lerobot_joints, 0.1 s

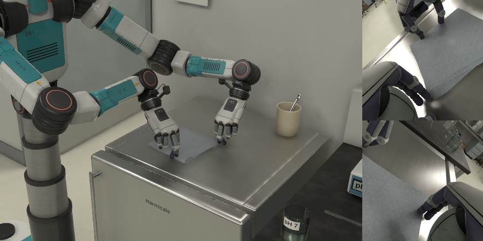R joints 60 1 -90 91 22 -98 101, 448 139 16, -1 1 -100, 97 -23 -1, 48, tips 15 16 122, 23 78 124, 6 79 123, -8 31 78, -18 32 70. L joints 43 33 -20 62 69 -96 -86, 549 307 20, 0 12 -99, 0 99 12, 21, tips 15 -30 122, 24 -66 123, 6 -66 123, -8 -32 78, -18 -32 70. Torso joints 461. Camera 1245 -867 758, -53 72 -45, 80 60 1
{"right_j1.pos": 59.6, "right_j2.pos": 0.8, "right_j3.pos": -90.0, "right_j4.pos": 91.4, "right_j5.pos": 21.8, "right_j6.pos": -98.0, "right_j7.pos": 101.1, "right_grip.pos": 51, "right_thumb_x.pos": 15.0, "right_thumb_y.pos": 15.9, "right_thumb_z.pos": 121.9, "right_index_x.pos": 23.2, "right_index_y.pos": 78.3, "right_index_z.pos": 123.8, "right_middle_x.pos": 6.0, "right_middle_y.pos": 78.8, "right_middle_z.pos": 123.0, "right_ring_x.pos": -8.2, "right_ring_y.pos": 30.9, "right_ring_z.pos": 78.2, "right_little_x.pos": -18.1, "right_little_y.pos": 32.1, "right_little_z.pos": 70.3, "left_j1.pos": 43.3, "left_j2.pos": 32.8, "left_j3.pos": -20.5, "left_j4.pos": 62.2, "left_j5.pos": 68.7, "left_j6.pos": -95.9, "left_j7.pos": -86.1, "left_grip.pos": 22, "left_thumb_x.pos": 14.8, "left_thumb_y.pos": -29.7, "left_thumb_z.pos": 121.7, "left_index_x.pos": 23.7, "left_index_y.pos": -65.7, "left_index_z.pos": 122.8, "left_middle_x.pos": 6.2, "left_middle_y.pos": -65.6, "left_middle_z.pos": 122.7, "left_ring_x.pos": -8.5, "left_ring_y.pos": -31.9, "left_ring_z.pos": 78.1, "left_little_x.pos": -18.2, "left_little_y.pos": -32.5, "left_little_z.pos": 70.3, "t1.pos": 460.6}

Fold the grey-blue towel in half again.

{"right_j1.pos": 59.3, "right_j2.pos": 0.7, "right_j3.pos": -90.5, "right_j4.pos": 91.0, "right_j5.pos": 21.4, "right_j6.pos": -97.8, "right_j7.pos": 101.3, "right_grip.pos": 39, "right_thumb_x.pos": 16.0, "right_thumb_y.pos": 27.9, "right_thumb_z.pos": 119.9, "right_index_x.pos": 23.2, "right_index_y.pos": 79.3, "right_index_z.pos": 123.8, "right_middle_x.pos": 6.0, "right_middle_y.pos": 71.8, "right_middle_z.pos": 122.0, "right_ring_x.pos": -8.2, "right_ring_y.pos": 30.0, "right_ring_z.pos": 75.2, "right_little_x.pos": -17.1, "right_little_y.pos": 32.1, "right_little_z.pos": 67.3, "left_j1.pos": 43.4, "left_j2.pos": 33.8, "left_j3.pos": -19.3, "left_j4.pos": 63.9, "left_j5.pos": 69.7, "left_j6.pos": -97.3, "left_j7.pos": -83.8, "left_grip.pos": 22, "left_thumb_x.pos": 14.8, "left_thumb_y.pos": -29.4, "left_thumb_z.pos": 121.7, "left_index_x.pos": 23.4, "left_index_y.pos": -64.6, "left_index_z.pos": 122.6, "left_middle_x.pos": 6.1, "left_middle_y.pos": -65.1, "left_middle_z.pos": 122.8, "left_ring_x.pos": -8.3, "left_ring_y.pos": -31.5, "left_ring_z.pos": 77.8, "left_little_x.pos": -17.7, "left_little_y.pos": -32.3, "left_little_z.pos": 70.8, "t1.pos": 460.5}
